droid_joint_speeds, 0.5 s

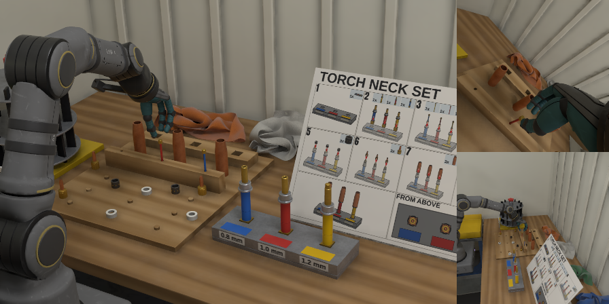R joints -3 16 12 99 -22 31 29, 556 105 125, 0 0 -100, 100 0 0, 19, tips 12 24 104, 17 55 105, 3 55 105. Torso joints 471. Base. Camera -610 -789 792, 76 47 -45, 51 -86 -5

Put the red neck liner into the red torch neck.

[0.07, 0.04, 0.08, 0.04, -0.14, -0.05, 0.12, 0.76, 0.000, 0.000, 0.000, 0.000, 0.000, 0.000, 0.000, 0.000, 0.000, -0.001, 0.000, 0.000, 0.000]
